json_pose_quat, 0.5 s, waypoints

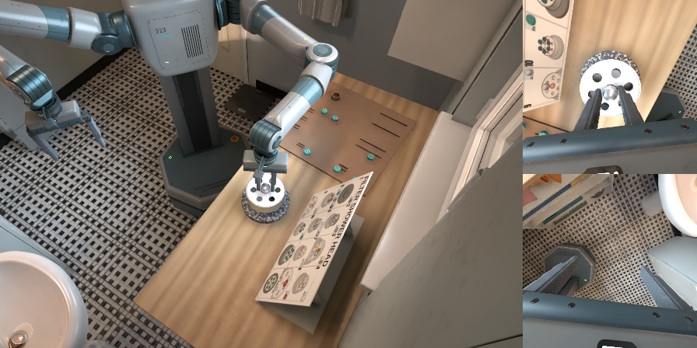R 447 -405 251, 0 0 -100, 0 -100 0, 128. L 695 112 110, 0 0 -100, -43 -90 0, 34. Base. Camera 1245 -96 1088, -52 18 -84, 35 94 -1
{"right": {"position": [0.447, -0.405, 0.251], "rotation": [0.001, -1.000, 0.000, 0.001], "gripper": 0.128}, "left": {"position": [0.695, 0.112, 0.110], "rotation": [0.001, -0.975, 0.220, -0.002], "gripper": 0.034}, "base": [0.000, 0.000, 0.000]}

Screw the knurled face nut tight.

{"right": {"position": [0.447, -0.405, 0.250]}, "left": {"position": [0.694, 0.112, 0.110], "rotation": [0.003, -0.942, -0.335, -0.001]}}
